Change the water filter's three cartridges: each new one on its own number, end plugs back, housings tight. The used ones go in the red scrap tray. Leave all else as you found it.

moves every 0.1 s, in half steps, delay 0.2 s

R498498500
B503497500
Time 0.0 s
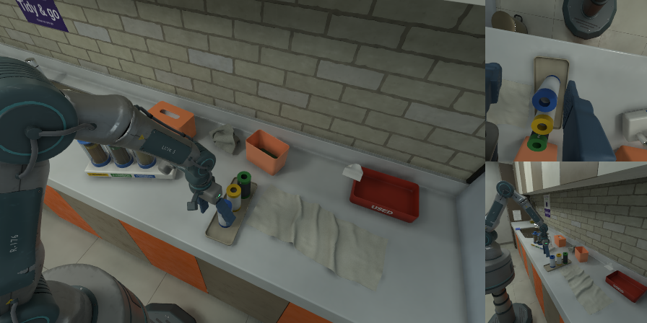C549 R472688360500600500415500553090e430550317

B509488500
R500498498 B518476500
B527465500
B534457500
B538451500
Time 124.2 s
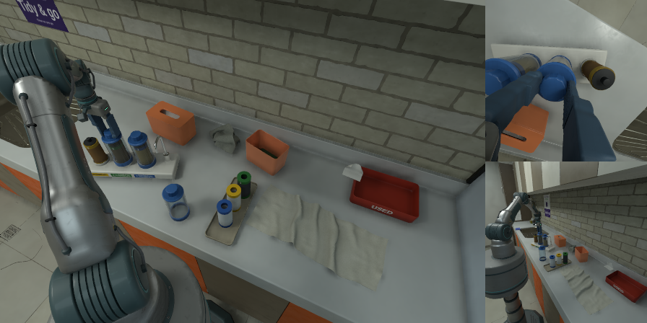C549 R369673436499600500403499525040e406563360

R503494488500450498500
R503494488500446498500
R503494486500444498500
R505494487500442498500
R507494487500442498500
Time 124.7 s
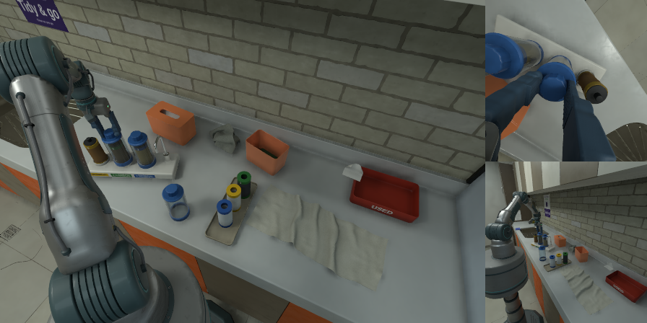C549 R369673434499600500401499489040e406561359

R507492487500444498500
R506492489500444498500
R508492490500446498500
R508492490500448498500
R508492491500452498500
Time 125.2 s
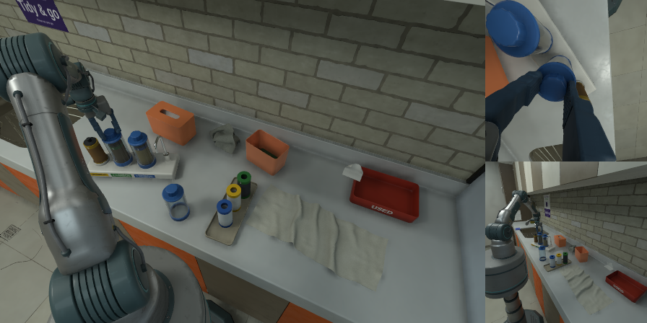C549 R370673432499600500421499438040e406559358

R506492491500460498500
R506496493500468498500
R503496495500476500500
R503496497500482500500
R501492496500490500500
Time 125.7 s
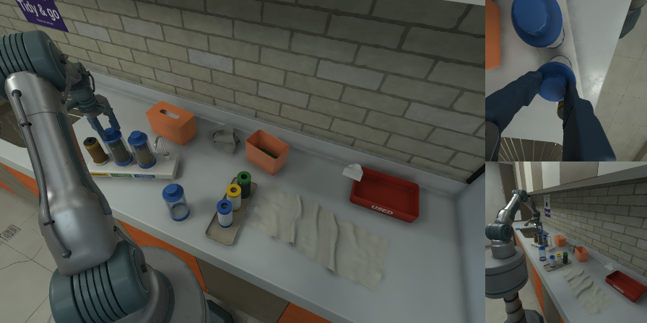C549 R372673431500600500449500414040e407558357

R501490496
hold
hold
hold
R500486498
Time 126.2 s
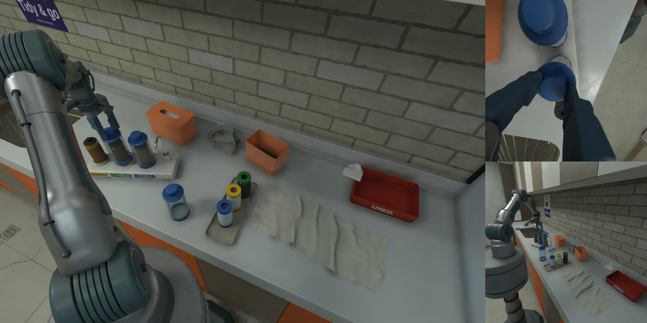C549 R372672430500600500454500411040e407558357

R500474498
R501456496
R501442494
R501428496
R502420498
R502416498
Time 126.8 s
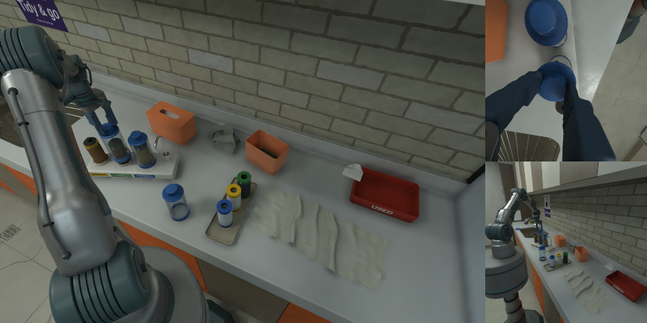C549 R372665430500600500454500411040e408555354

R502416498
R500416498
R500416498
R508422493500508500500
R515434487500518500500
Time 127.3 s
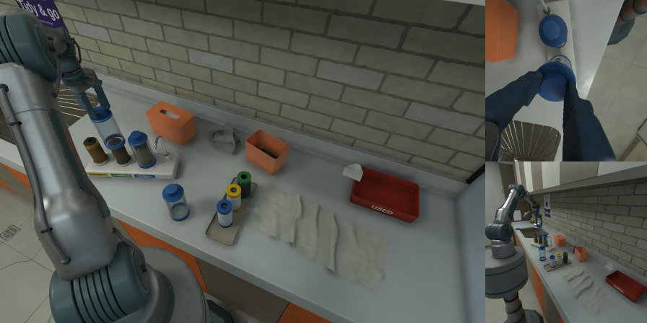C549 R372647431500600500454500411040e411548349

R522454482500526500500
R527472481502530500500
R529486480500534500500
R529490478500536500500
R530494476500536500500
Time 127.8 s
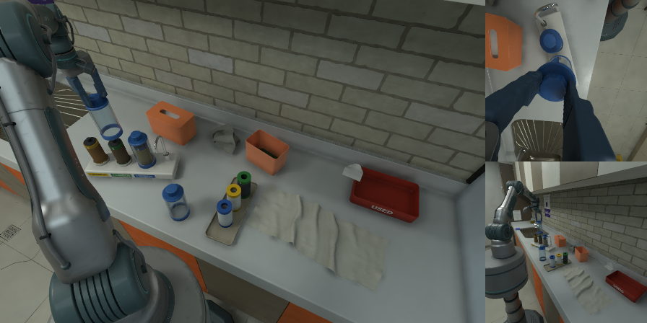C549 R376632428500600500440500420040e414542344

R528492475500536498500
R530494476500536498500
R530494476500536500500
R532496476500536500500
R532494476500536500500
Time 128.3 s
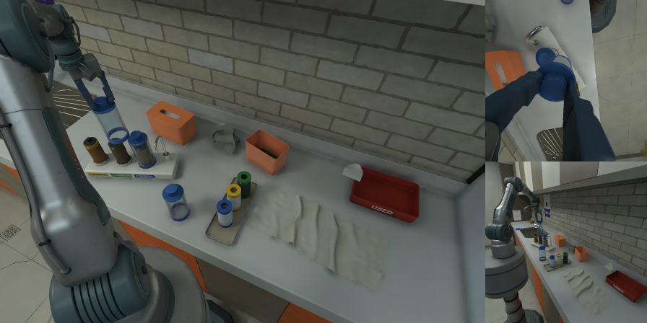C549 R383631423500600500418500443040e418538339

R530494476500536500500
R529494478500538500500
R533496478500538498500
R535496479500536498500
R535496479502536500500
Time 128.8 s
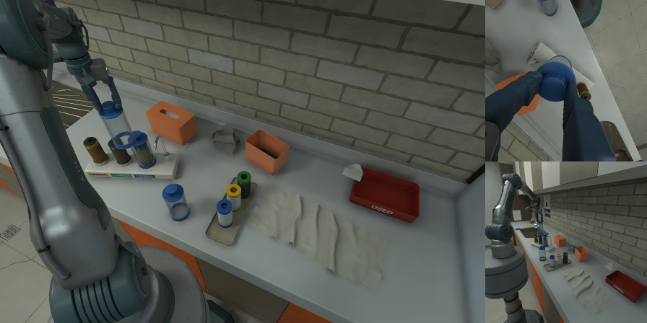C549 R390630418500600500404499472040e423533335

R535496479502536500500
R539496480500538500500
R539496482500536498500
R540498484500536498500
R545498483500536498500
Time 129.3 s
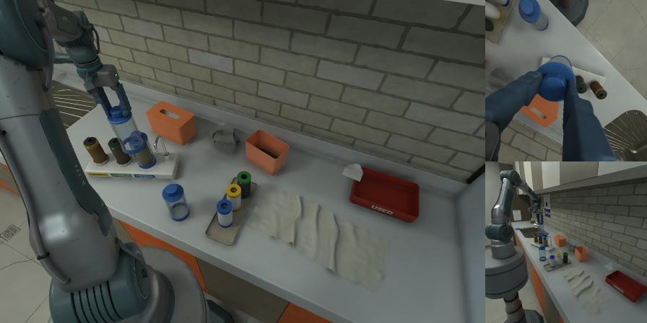C549 R399631414500600500400500504040e427530330

R547496483500538500500
R547494483500538500500
R548496486500538500500
R550498486500536498500
R552500489500536498500
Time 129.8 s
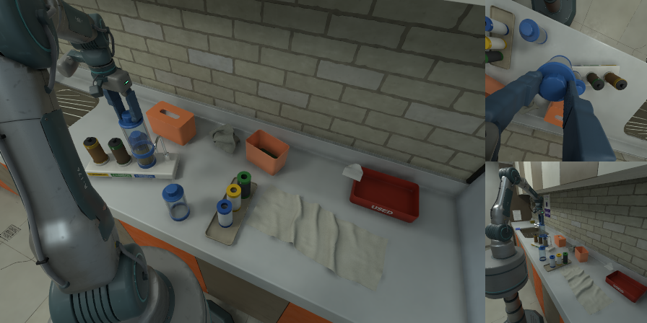C549 R410631411500600500407500537040e431527326

R554502487500536500500
R555502489500536500500
R557500490500538498500
R557500490500538498500
R557500490500536498500
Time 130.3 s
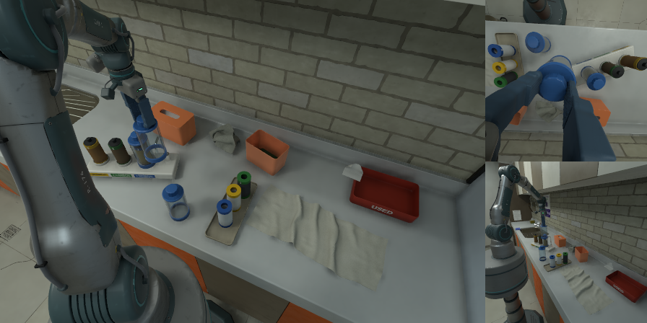C549 R423632409499600500423500564040e436526323

R557500490500536500500
R557500490500536500500
R557502490500538500500
R559502490500538498500
R559504490500536498500
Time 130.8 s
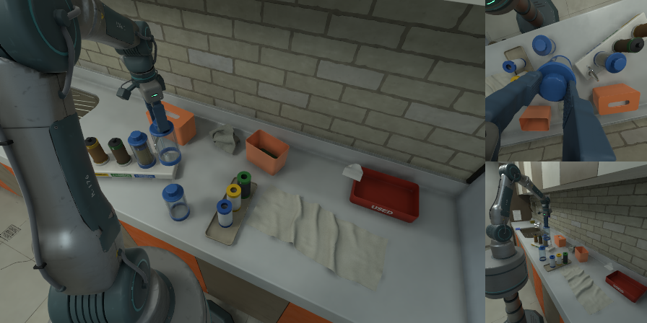C549 R438633407499600500448500586040e441525322

R557510490500534498500
R549536492500530498500
R536564495498524498500
R519590496498514500500
R505598495500506500500
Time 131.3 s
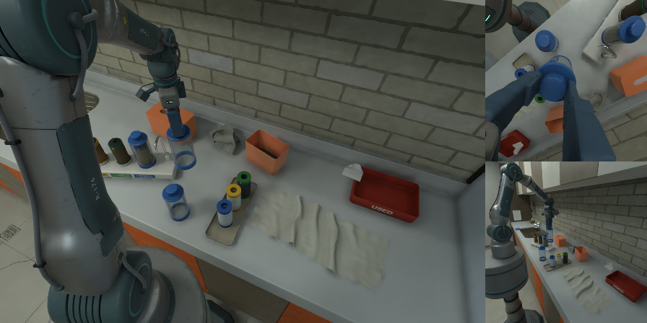C549 R452637405500600501477499597040e445525322

R497602493
R497600493
R499598496
R501592496
R503576497
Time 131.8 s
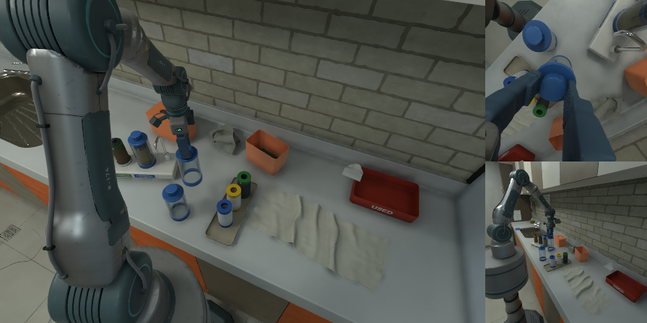C549 R454662405500600500484500599040e447532336

R503560495
R503540495
R501528494
R501518496
R501516496
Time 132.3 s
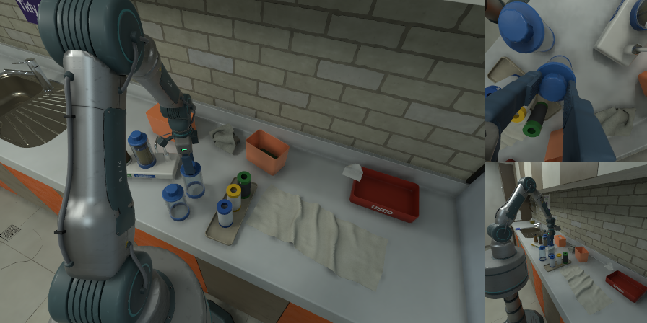C549 R454681405500600500484500599040e448540347

R500514498
R500512498
hold
hold
hold
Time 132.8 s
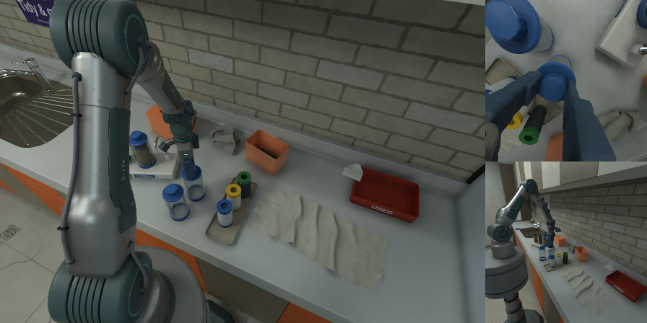C549 R454686405500600500484500599040e449543351

R501498496
R501498496500500500514
R501498496500500500508
hold
hold
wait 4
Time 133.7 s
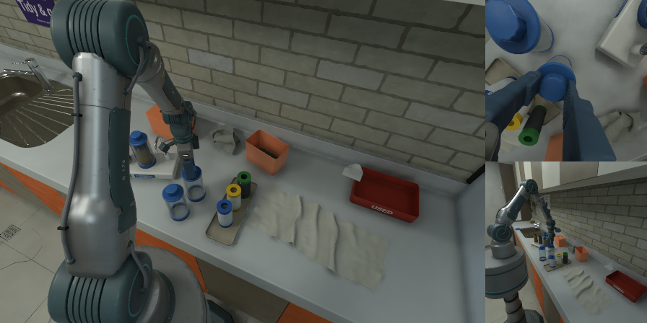C549 R454686405500600500483500599046e449543351

R500498498500500500508
hold
R500498500
R500496502
R501496504
hold
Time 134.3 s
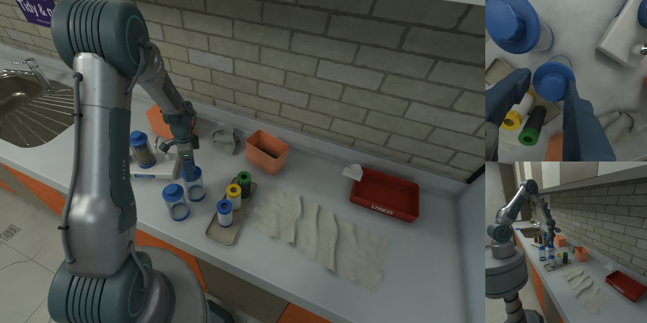C549 R454686405500600500484500599057e449543351

hold
hold
R498488498
R498478498
R498460498
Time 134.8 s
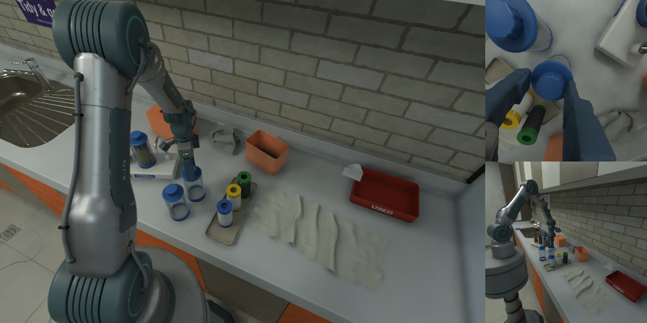C549 R454686406500600500484500599056e449544351

R500448498
R498430500
R495418503500502500500
R477416513500510500500
R456428525500520500500
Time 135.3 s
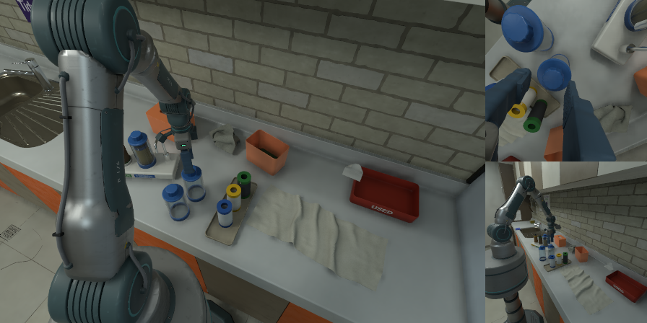C549 R454674406500600500484500599056e448538345

R434456539500528500500
R420482548500532500500
R415498553500534502500
R415498555500536502500
R415498553500536500500
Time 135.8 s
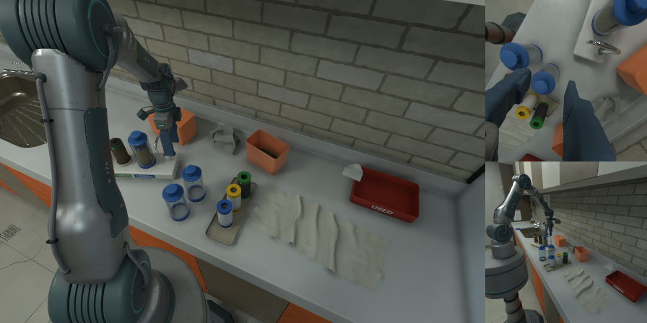C549 R439662415501600500504500600056e442536342

R413496553502536500500
R413498553502536500500
R417498552502536500500
R420502550502534500500
R425506545502532502500
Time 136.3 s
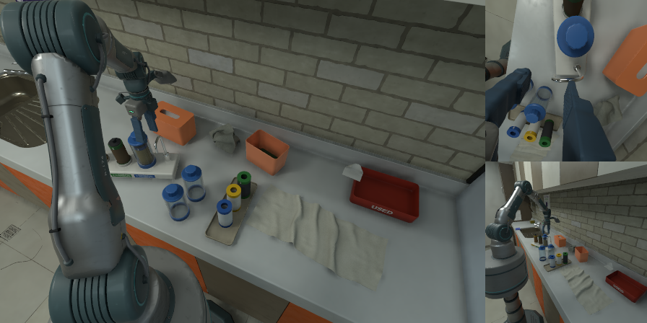C549 R417662430501600499536500593056e431544351

R444520531502524502500
R466536517502516500500
R487546505
R496546501
R502536498
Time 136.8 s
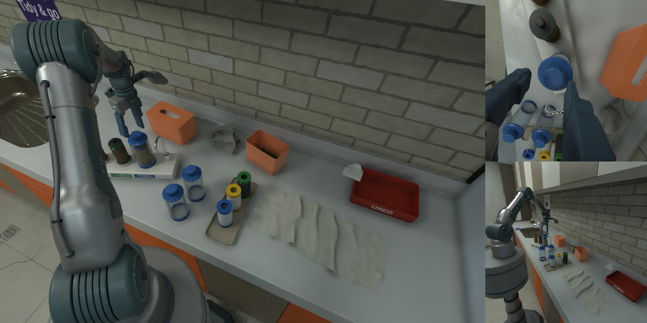C549 R403668439501600500555500583056e423553359

R501524496
R501508496
hold
hold
R499498494500500500492
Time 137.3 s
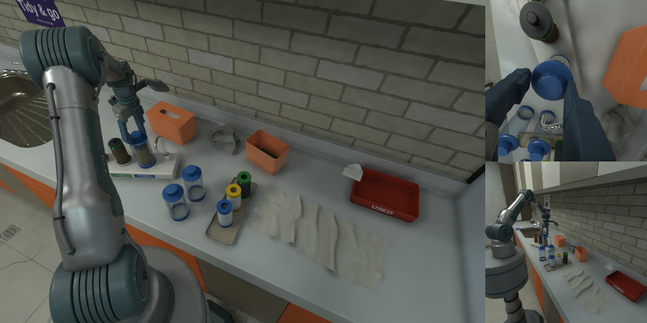C549 R403675439501600500555500583056e422557362

R496500491500500500482
R496500491
hold
hold
R501498496500500500490
R501498496500500500490
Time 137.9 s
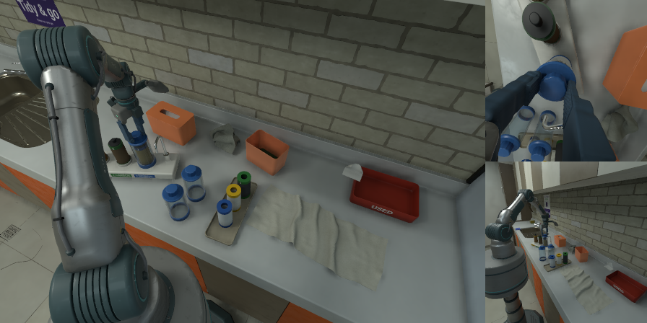C549 R402676438501600500555500583041e422557362

R499498496500500500490
R498498498500494500500
R497498497500488500500
R496496499500478502500
R496496499500470502500
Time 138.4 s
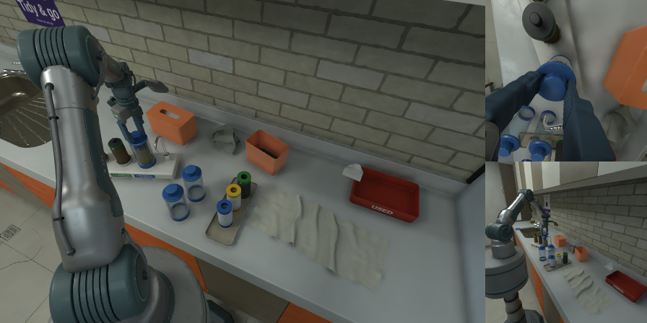C549 R402676438501600500555500583040e422557362

R494496499500462502500
R494496499500456502500
R492496498500448502500
R490496498500442502500
R491496496500440502500
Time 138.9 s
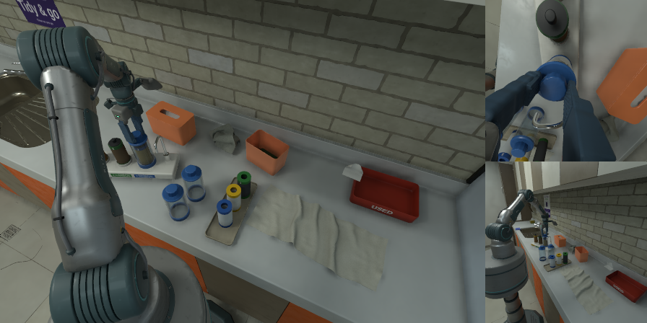C549 R401676439501600500531500595040e421558362

R489496496500440502500
R489496494500440502500
R491496492500440502500
R491496492500440502500
R492496490500440500500
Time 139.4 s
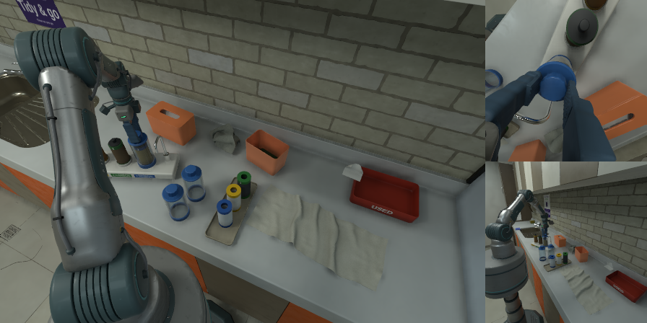C549 R398675439501600501479500598040e420558362

R492496490500440500500
R492496488498440500500
R494496489498442502500
R495496487498442500500
R497496487498440500500
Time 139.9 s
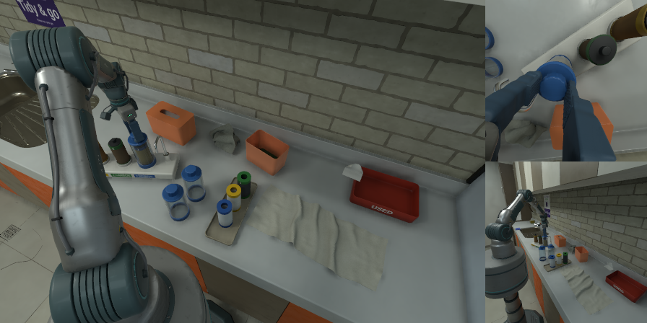C549 R396675438500600501433500574040e419557361

R497496487498440500500
R499496487498440500500
R499496487498440500500
R501496486498440500500
R503496486498440500500
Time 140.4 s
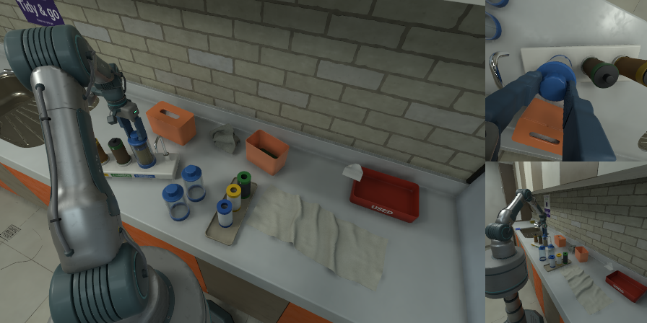C549 R394675436500600501405500530040e418556360

R503496486498440500500
R505496487500442500500
R507496487500442500500
R507496487500440500500
R507496487500440498500
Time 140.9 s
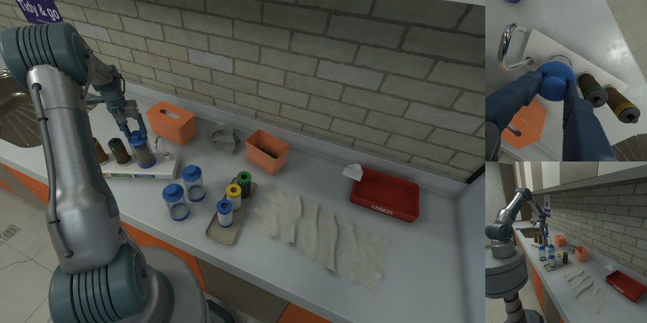C549 R394675433499600500403499478040e418555359

R509496488500440498500
R509496488500440498500
R511494488500440498500
R510496490500442498500
R512496490500442498500
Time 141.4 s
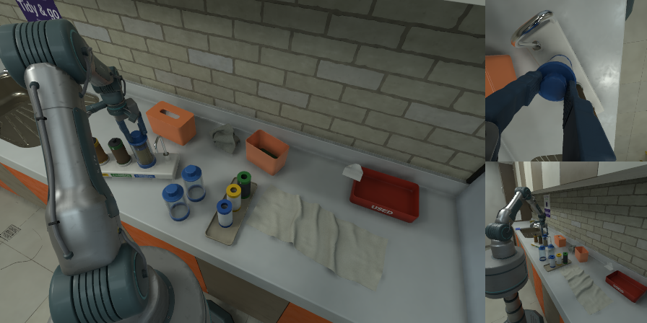C549 R395675431499600500427500431040e419553357

R512496492500440498500
R512494492500440498500
R511494494500440498500
R513494495500440498500
R513496497500440498500
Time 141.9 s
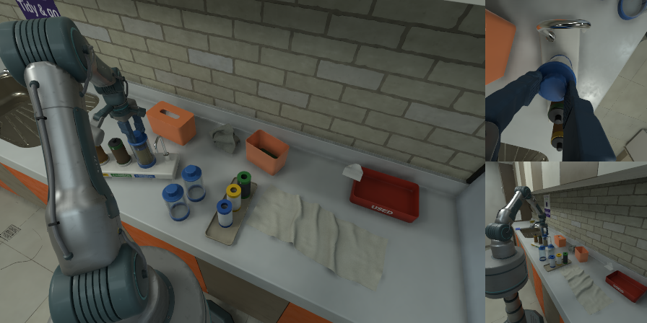C549 R398675429499600500472500404040e420552357

R513496499500442498500
R513496499500442498500
R512496501500440498500
R512496503502440498500
R512496503502440498500
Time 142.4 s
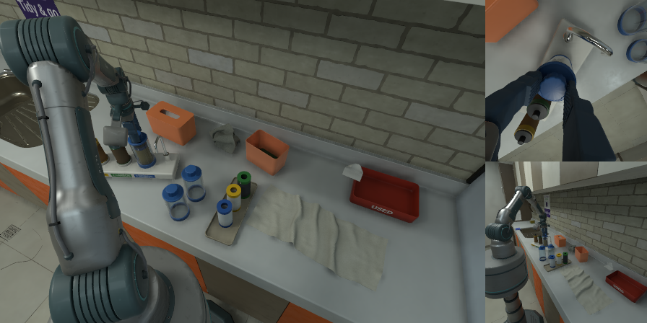C549 R400675429499600499524500403040e421552357

R511496504502442498500
R511496506502442498500
R509496506502440498500
R509496506502440498500
R507496506502440498500
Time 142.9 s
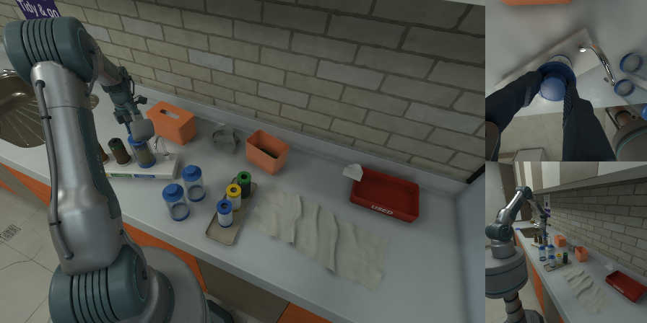C549 R403675430499600499570500428040e423552358

R507496506502442500500
R505496505502446500500
R503496505502454500500
R503496505502462500500
R502496502502468500500
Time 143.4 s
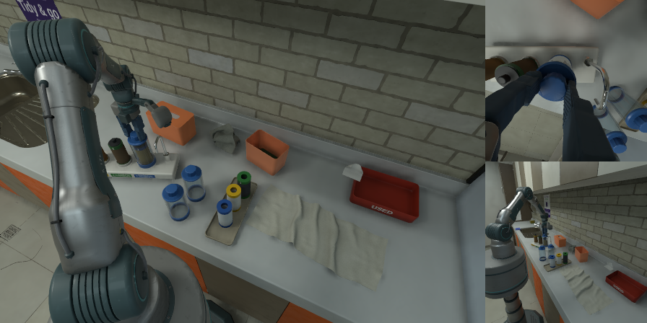C549 R404675432500600499596500473040e423553359

R502496500502476500500
R502496500502482500500
hold
hold
hold
